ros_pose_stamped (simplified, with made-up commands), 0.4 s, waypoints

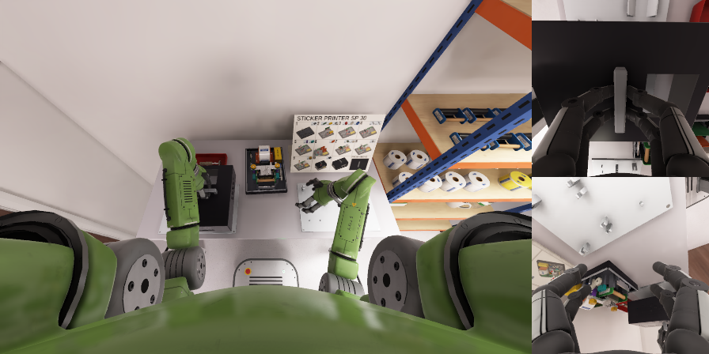R 400 -171 138, 23 41 -88, -87 50 0, 92, tips 18 -54 146, 18 54 147, -18 54 147, -18 -54 147. L 412 255 168, 0 0 -100, 100 0 0, 9, tips 19 12 146, 18 -13 146, -18 -13 145, -18 13 146. Base. Head 0 60. Camera 99 1 827, 50 0 -87, 0 -100 0
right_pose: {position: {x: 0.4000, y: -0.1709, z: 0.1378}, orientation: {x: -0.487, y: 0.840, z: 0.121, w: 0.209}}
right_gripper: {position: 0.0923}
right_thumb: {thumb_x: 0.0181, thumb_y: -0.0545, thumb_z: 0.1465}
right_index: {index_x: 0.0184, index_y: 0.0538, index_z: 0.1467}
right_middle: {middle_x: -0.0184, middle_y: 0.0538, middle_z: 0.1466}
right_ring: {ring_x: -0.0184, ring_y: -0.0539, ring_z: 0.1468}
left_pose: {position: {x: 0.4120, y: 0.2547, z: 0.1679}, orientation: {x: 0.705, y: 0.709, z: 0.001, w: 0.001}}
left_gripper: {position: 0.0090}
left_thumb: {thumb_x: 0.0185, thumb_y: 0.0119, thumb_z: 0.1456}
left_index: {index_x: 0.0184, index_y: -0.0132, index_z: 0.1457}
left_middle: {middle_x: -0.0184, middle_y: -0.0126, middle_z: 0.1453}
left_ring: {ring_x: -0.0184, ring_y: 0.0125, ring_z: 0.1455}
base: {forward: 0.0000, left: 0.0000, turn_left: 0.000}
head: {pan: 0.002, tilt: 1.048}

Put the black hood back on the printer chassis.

right_pose: {position: {x: 0.3998, y: -0.1713, z: 0.1378}, orientation: {x: -0.487, y: 0.839, z: 0.121, w: 0.209}}
right_gripper: {position: 0.0926}
right_thumb: {thumb_x: 0.0181, thumb_y: -0.0546, thumb_z: 0.1464}
right_index: {index_x: 0.0184, index_y: 0.0542, index_z: 0.1466}
right_middle: {middle_x: -0.0184, middle_y: 0.0542, middle_z: 0.1466}
right_ring: {ring_x: -0.0184, ring_y: -0.0542, ring_z: 0.1468}
left_pose: {position: {x: 0.4121, y: 0.2544, z: 0.1783}, orientation: {x: 0.706, y: 0.709, z: 0.001, w: 0.001}}
left_gripper: {position: 0.0000}
left_thumb: {thumb_x: 0.0185, thumb_y: -0.0189, thumb_z: 0.1266}
left_index: {index_x: 0.0184, index_y: 0.0289, index_z: 0.1167}
left_middle: {middle_x: -0.0184, middle_y: 0.0286, middle_z: 0.1169}
left_ring: {ring_x: -0.0184, ring_y: -0.0284, ring_z: 0.1167}
base: {forward: -0.0001, left: 0.0001, turn_left: 0.000}
